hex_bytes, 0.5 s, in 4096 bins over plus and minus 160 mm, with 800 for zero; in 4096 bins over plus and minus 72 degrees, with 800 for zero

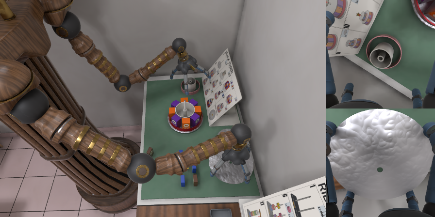R 243 1068 448, 1 100 0, 86 -1 50, 195, tips 0 -117 175, 114 -1 176, 0 112 177, -114 -1 176. L 90 1045 1036, 25 97 3, -24 10 -97, 195, tips 0 136 163, 121 0 174, 0 -121 173, -136 0 163. Base. Camera 1195, -7 79 60, 100 9 0

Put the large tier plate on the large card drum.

BB672248080080080001C800800800800800800800800800800800800800800800800800800000800800800800800800800800800800800800800800800
